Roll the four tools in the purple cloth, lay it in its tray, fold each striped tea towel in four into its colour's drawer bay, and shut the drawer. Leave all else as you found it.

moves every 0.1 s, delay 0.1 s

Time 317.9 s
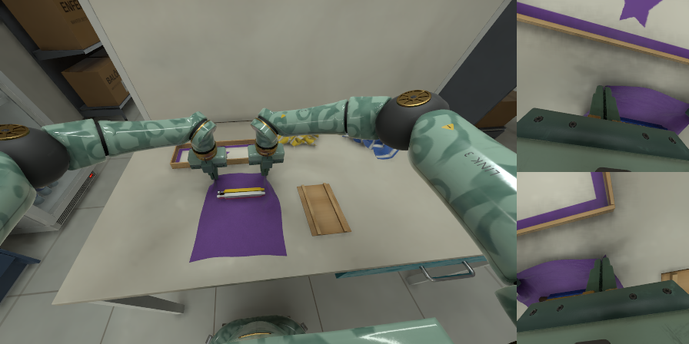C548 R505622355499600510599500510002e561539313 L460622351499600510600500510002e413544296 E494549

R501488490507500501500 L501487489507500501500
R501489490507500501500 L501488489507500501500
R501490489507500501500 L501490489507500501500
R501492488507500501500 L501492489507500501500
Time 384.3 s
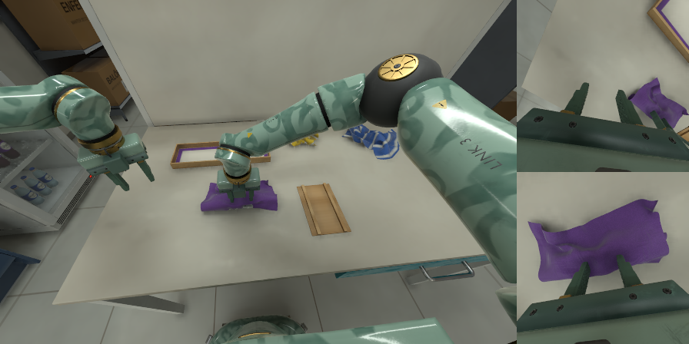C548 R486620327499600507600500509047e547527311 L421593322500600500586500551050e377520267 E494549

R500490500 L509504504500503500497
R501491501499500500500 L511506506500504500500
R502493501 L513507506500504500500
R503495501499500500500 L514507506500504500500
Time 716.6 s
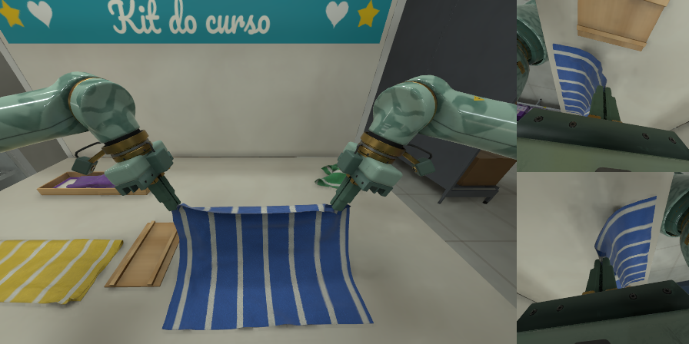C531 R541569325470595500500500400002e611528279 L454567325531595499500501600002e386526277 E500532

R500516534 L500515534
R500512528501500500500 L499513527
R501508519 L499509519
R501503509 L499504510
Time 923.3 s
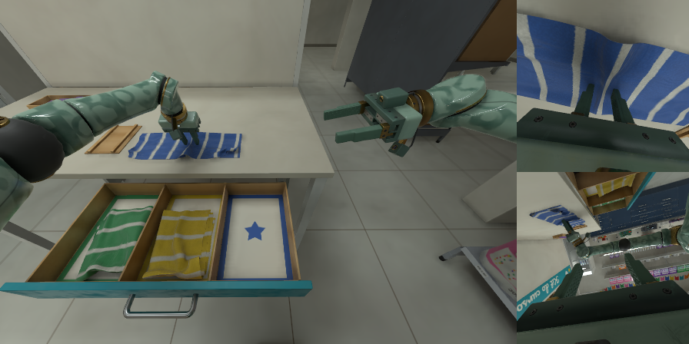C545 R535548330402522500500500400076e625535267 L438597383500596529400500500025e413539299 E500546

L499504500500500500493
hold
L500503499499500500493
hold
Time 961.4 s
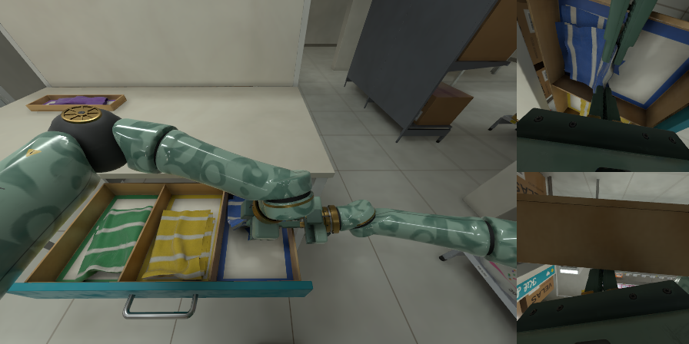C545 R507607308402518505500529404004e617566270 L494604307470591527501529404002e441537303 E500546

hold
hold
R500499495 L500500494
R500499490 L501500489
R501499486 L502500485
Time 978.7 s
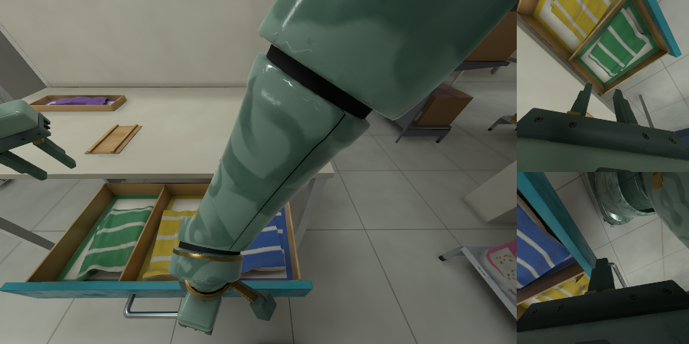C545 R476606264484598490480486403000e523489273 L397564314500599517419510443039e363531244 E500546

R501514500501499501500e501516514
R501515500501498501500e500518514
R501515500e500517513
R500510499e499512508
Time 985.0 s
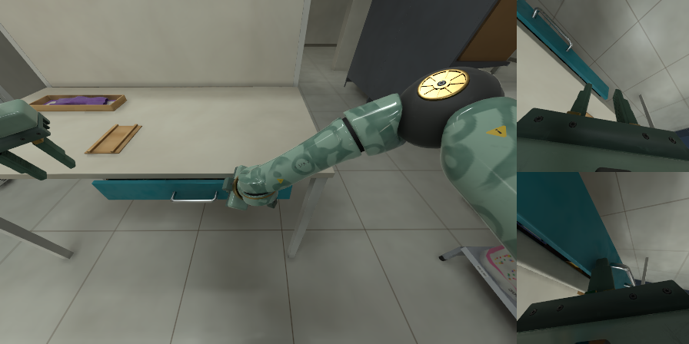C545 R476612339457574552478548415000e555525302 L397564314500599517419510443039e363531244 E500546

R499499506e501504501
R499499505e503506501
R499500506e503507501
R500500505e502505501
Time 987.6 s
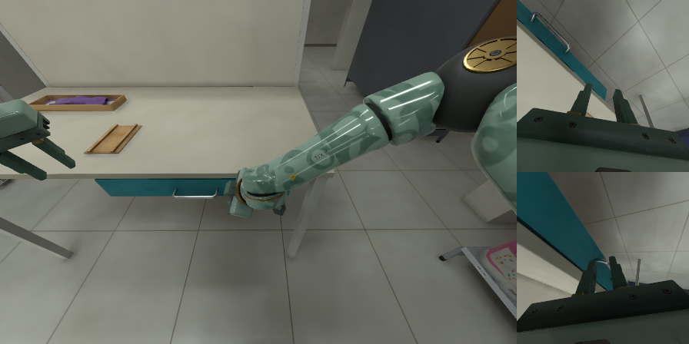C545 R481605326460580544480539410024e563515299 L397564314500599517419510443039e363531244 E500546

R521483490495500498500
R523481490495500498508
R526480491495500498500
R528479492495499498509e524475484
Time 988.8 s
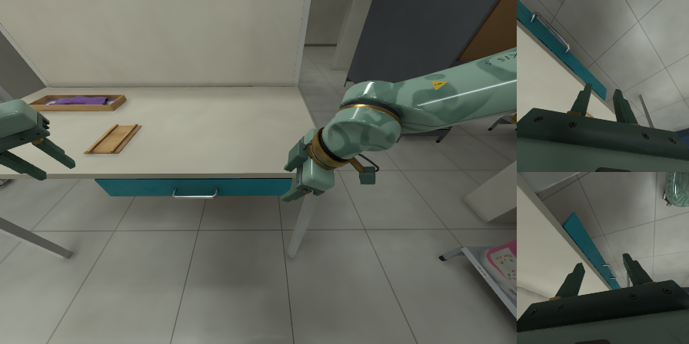C545 R518576317465590525484521404070e602500278 L397564314500599517419510443039e363531243 E500546

hold
hold
hold
hold
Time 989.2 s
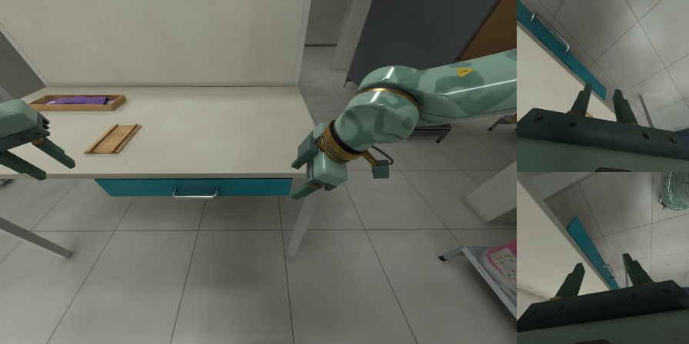C545 R519576317466591525484520403070e602501278 L397564314500599517419510443039e363531243 E500546

hold
hold
hold
hold
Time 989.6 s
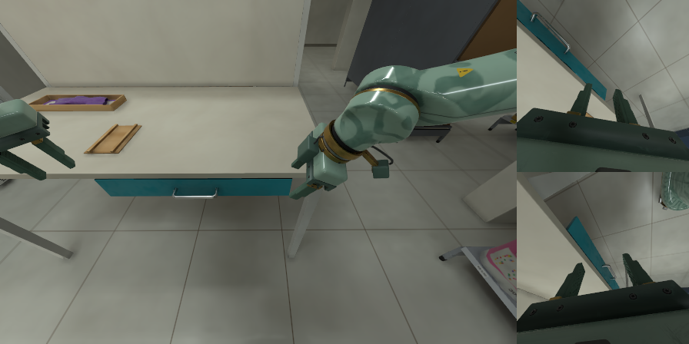C545 R519576317466591525484520403070e602501278 L397564314500599517419510443039e363531243 E500546

hold
hold
hold
hold
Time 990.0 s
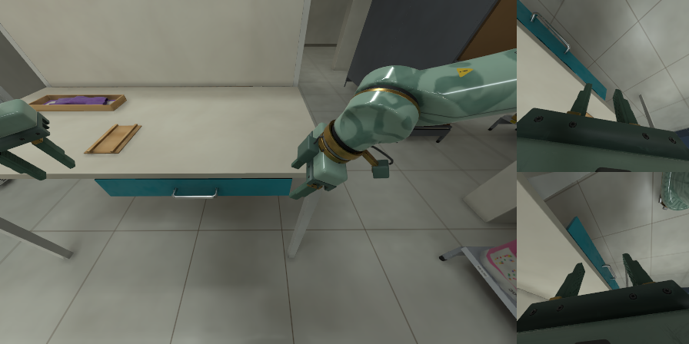C545 R519576317466591525484520403070e602501278 L397564314500599517419510443039e363531243 E500546

done
